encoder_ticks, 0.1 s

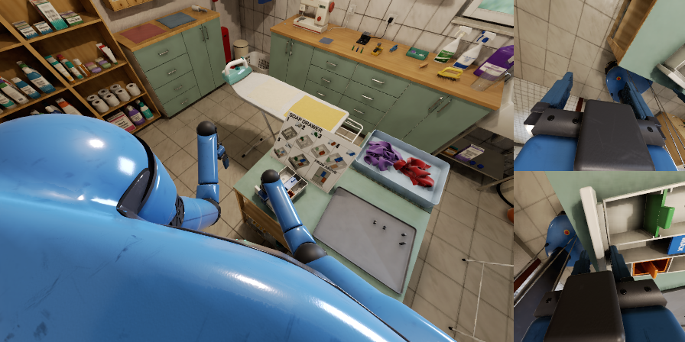R joints -46 21 68 0 -89 -22, 412 133 69, -1 0 -100, 93 -37 -1, 40. L joints 31 12 102 0 -114 -31, 440 429 182, 0 0 -100, 0 -100 0, 94. Torso joints 815. Base. Camera 92 31 905, 46 23 -86, 45 -89 0
1522,2287,2825,2051,1031,1800,40,2398,2185,3204,2048,755,1699,94,815,0,0,2048

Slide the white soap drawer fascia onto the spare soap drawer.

1521,2285,2838,2051,1021,1800,40,2398,2185,3205,2049,755,1699,94,815,0,0,2048
